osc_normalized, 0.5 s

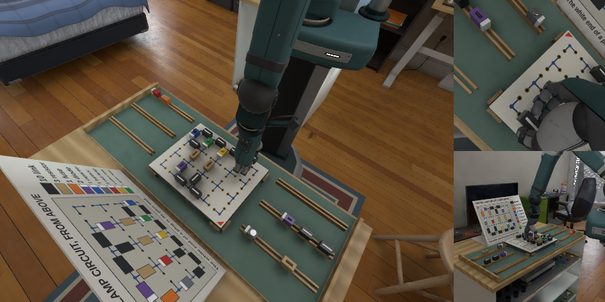R 429 15 87, -60 11 -80, 78 -15 -61, 11, tips 18 48 120, 23 73 99, 5 75 104. Base. Camera 785 68 599, -53 -20 -83, -43 90 5

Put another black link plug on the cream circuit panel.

[-0.002, -0.001, -0.072, 0.000, 0.000, 0.000, 1.00, 0.000, 0.000, 0.000, 0.000, 0.000, 0.000, 0.000, 0.000, 0.000, 0.000, 0.000, 0.000]
